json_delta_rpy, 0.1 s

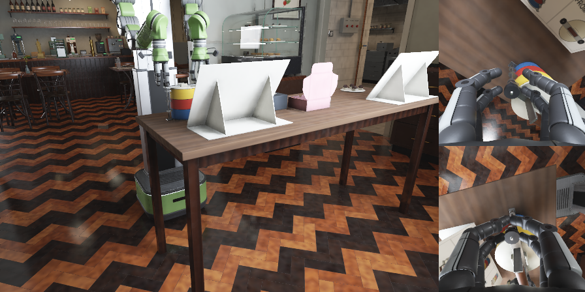R 573 -185 991, 1 0 -100, -98 20 -1, 0, tips 18 -9 142, 18 4 141, -18 19 146, -18 -20 145. L 590 0 991, 0 0 -100, 60 -80 0, 34, tips 18 25 147, 18 -25 146, -18 -25 147, -18 25 146. Base. Camera 1823 -597 1160, -82 46 -34, 49 87 -2

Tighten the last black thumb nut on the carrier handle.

{"right": {"position": {"x": -1.9, "y": 1.0, "z": 0.2}, "rotation": {"roll": 0.0, "pitch": -0.1, "yaw": -6.9}, "grip": 0.16}}
